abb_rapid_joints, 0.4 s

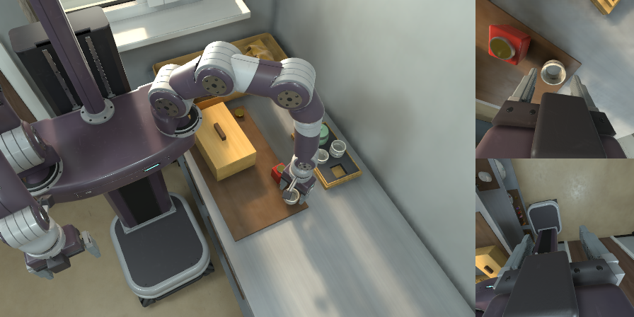R joints -4 -14 39 120 0 36 4, 305 -170 311, 0 0 -100, 0 -100 0, 94. L joints 49 49 29 91 0 10 61, 298 464 64, 0 0 -100, 94 35 0, 68. Torso joints 805. Base. Camera 663 34 1107, -46 27 -85, 46 88 3
T_ROB_R: MoveAbsJ [-4.1,-14.3,38.5,119.6,0.0,36.2,4.1], vmax, fine, tool0;
T_ROB_R: g_MoveTo 94.0;
T_ROB_L: MoveAbsJ [49.1,49.5,29.3,91.5,0.2,9.8,61.1], vmax, fine, tool0;
T_ROB_L: g_MoveTo 68.4;
Set_torso [805.5];
Set_base [0.0,0.0,0.0];

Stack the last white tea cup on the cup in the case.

T_ROB_L: MoveAbsJ [49.2,52.2,29.8,89.6,0.5,8.5,60.7], vmax, fine, tool0;
